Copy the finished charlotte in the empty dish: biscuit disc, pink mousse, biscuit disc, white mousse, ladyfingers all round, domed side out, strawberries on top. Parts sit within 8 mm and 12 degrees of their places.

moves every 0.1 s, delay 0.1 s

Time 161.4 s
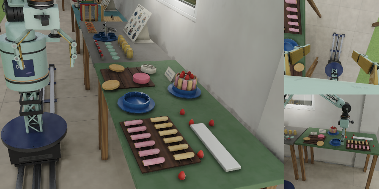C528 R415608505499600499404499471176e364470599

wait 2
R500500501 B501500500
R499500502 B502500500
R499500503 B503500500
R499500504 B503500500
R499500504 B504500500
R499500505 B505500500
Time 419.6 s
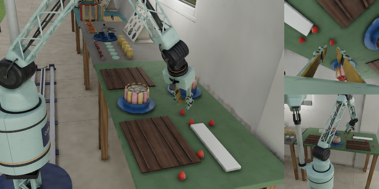C528 R566665547528589537420500560041e463502529

R500510501
R500508501
R499506500
R499504500
R499503500
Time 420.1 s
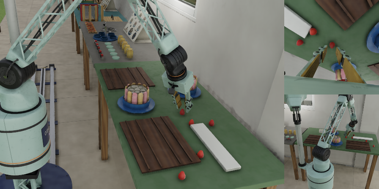C528 R566670548529589536420501561041e466504529

hold
R500500500
hold
R500500500
R500504500
R500507500
R500509500
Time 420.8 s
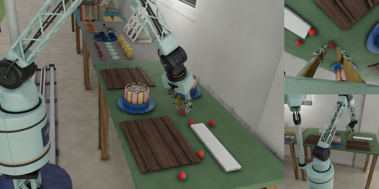C528 R566671548529589536420501561041e466504529

R500507500
hold
hold
hold
R500500500500500500482
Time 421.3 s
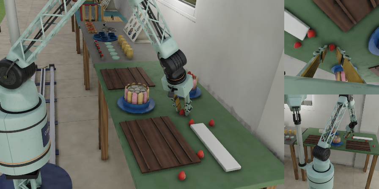C528 R566674548529589536420501561041e468506528

hold
hold
hold
hold
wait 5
R500497499
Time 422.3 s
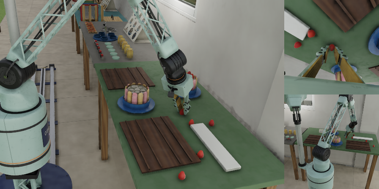C528 R566674548529589536420501561025e468506528

R500494499
R500487499
R499481500
R494475503500500500500
R488473507
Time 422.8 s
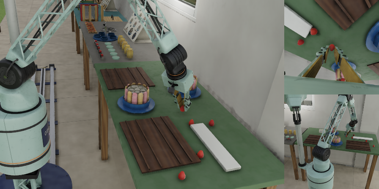C528 R566667547529589536421501561025e464503529

R478474511500501500500
R469478515
R462481517
R460483516
R461484515
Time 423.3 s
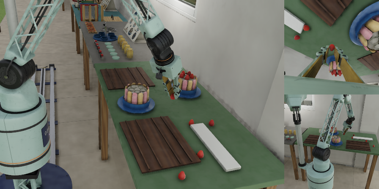C528 R550654555531588536422502562025e448491534

R464486515501499502500
R467487515
R470488515501498502500
R472490514
R473492511
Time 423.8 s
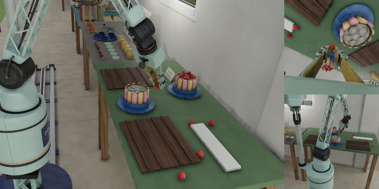C528 R531647563530588536421502561025e430482538

R475491510
R477491510
R478493510
R480494510
R481495509
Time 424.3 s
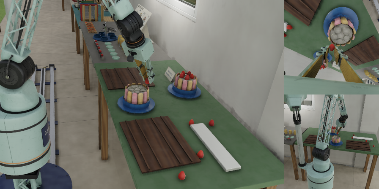C528 R518642569530588536421501561025e417477541

R484497508
R487503506
R491509503
R496511501
R498511500
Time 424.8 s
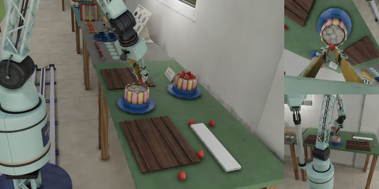C528 R511643572529588537421501561025e412475543

R500510500
R501507500
R501504500
R500503499
R500502499
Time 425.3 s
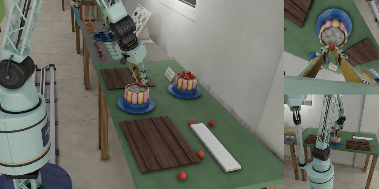C528 R511647572529588537421500561025e417476542

R500501500
hold
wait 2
R500502500
R500504501
R500505501
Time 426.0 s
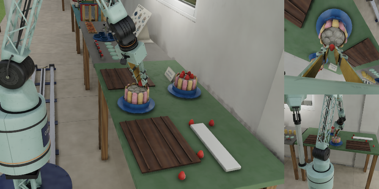C528 R511648572529588537421500561025e417477542

R500505500
R500504499
R500503500
R500502500
hold
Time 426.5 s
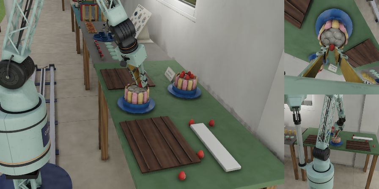C528 R511650572529588537421500561025e420477542

R500501500
hold
hold
hold
R500500500500500500505
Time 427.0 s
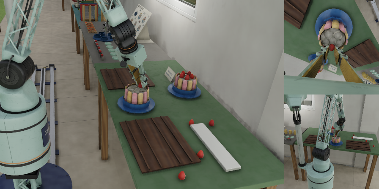C528 R511651572529588537421500561025e420478542

hold
hold
hold
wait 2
R501495500
R501490501
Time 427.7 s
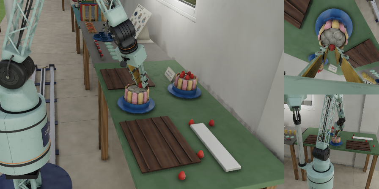C528 R511651572529588537421500561030e420478542

R499482501
R499477500500499500506
R502475498500494500503
R508479495500488500506
R517487488500484500500
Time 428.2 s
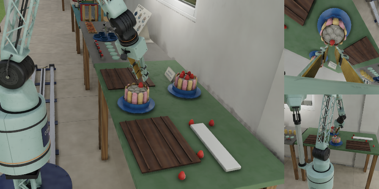C528 R511641572528588538418501558032e412475542

R526495481500483500506
R534504475500484500500
R538508473500485500500
R538509473500486499500
R537509474499488499500
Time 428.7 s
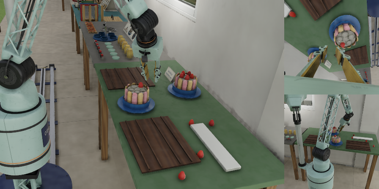C528 R526638561515589544405501531039e428481535

R536511474499489499500
R536513474499489499505
R536514474499489498500
R534513476498490498500
R532515477498490498500
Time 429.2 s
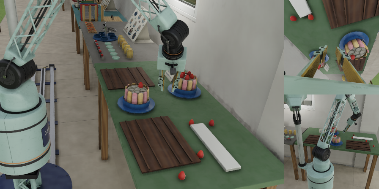C528 R546644546505589545400501508043e451493526

R530516477498490498497
R527516478498491499500
R525515481498491499500
R525516482498491499500
R524516483499491499500
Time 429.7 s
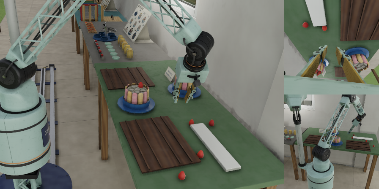C528 R562652534496590543401501488041e469508520

R521516485499491499500
R517516487498491500500
R514517491498493500500
R511518493499494500500
R506517496499496499500
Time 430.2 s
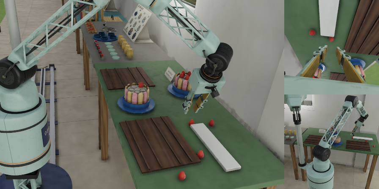C528 R573661526488591539404500470041e483522516

R503517498499498499500
R501514500
R501512499
R500509499
R500507499
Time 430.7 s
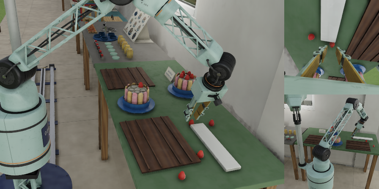C528 R575669525486591538406500466041e487528515

R500506500
R500504501
hold
hold
hold
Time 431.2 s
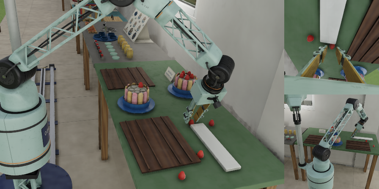C528 R575672525486591538406500466041e488529515

R500503499
R500505499
R501506499
R501504499
hold
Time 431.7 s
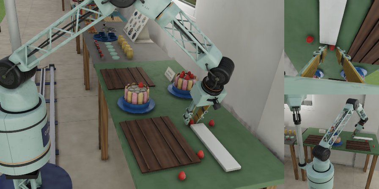C528 R575673525486592538406500466041e489530514

R500501500
R500500500500500500482
hold
R500500500
hold
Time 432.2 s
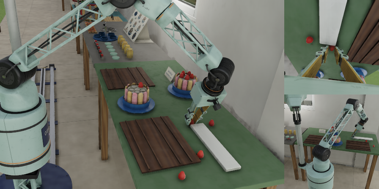C528 R575674524486591538406500466025e489530514

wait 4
R500496501
R500492502
R499485502
R498480502
R492474506500499500500
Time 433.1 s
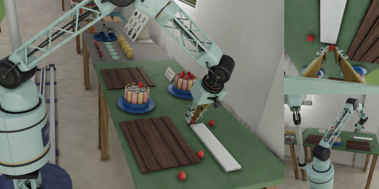C528 R575670525487592538406500467025e488528515

R486471510500497499500
R477471515500496499500
R470473519500496500500
R466477523500495501500
R466479523500494501500
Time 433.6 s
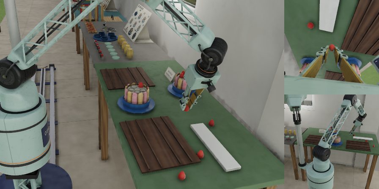C528 R565656532487592537407502462025e476515520

R465481524500494502500
R464483525500494502500
R463486526500494502500
R462487526501494502500
R463488526501494502500
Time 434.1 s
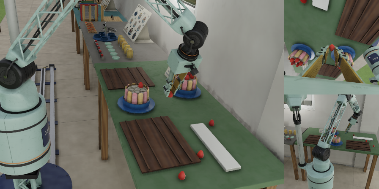C528 R545646545484592534412502453025e461500529

R463488525501494502500
R465489523501494502500
R468490521500494503500
R470493521500494503500
R470495521501494502500
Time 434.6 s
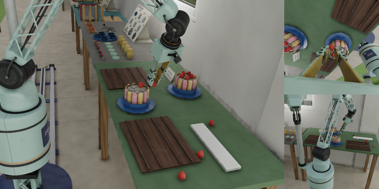C528 R526640558480592533417502444025e447490537

R471496518501494502500
R473496516501494502500
R475498514501495502500
R477500513500495502500
R481504512500495502500
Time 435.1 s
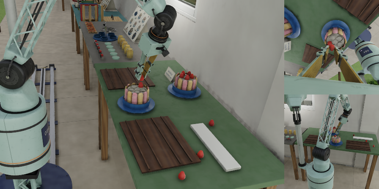C528 R510638568476592531423501436025e438485543

R484508510501496501500
R490511506501497501500
R495513503
R499514501
R499512499
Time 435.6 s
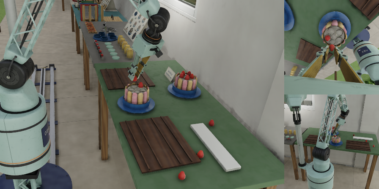C528 R503642573473592529427500431025e437485545

R500509499
R500508499
R499505500
R500503500
hold
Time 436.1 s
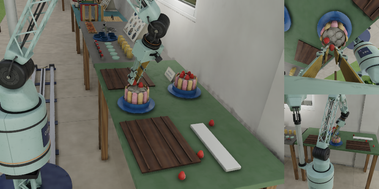C528 R503647573472591529427500431025e441487545

R500501500
hold
hold
hold
R500501500
R500503500
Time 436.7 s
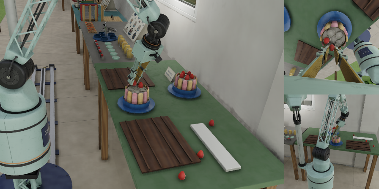C528 R503648573472592529427500431025e441487545

R500504501
R500504501
R500504500
R500503500
hold
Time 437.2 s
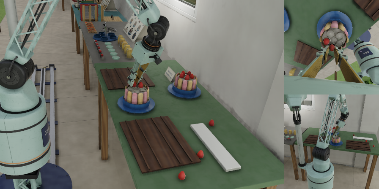C528 R503650573472591529427500431025e442488545

hold
hold
R500500500500500500505
hold
hold
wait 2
